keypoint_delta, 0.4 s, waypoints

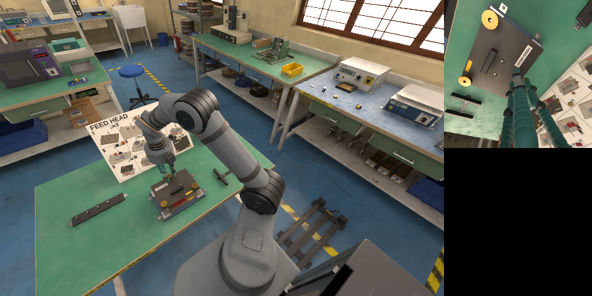R -239 670 468, -1 100 0, -93 -1 -37, 25. Base. Camera 761, 0 72 69, 100 0 0

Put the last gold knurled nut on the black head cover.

R500507499493500498508501504 B500500500
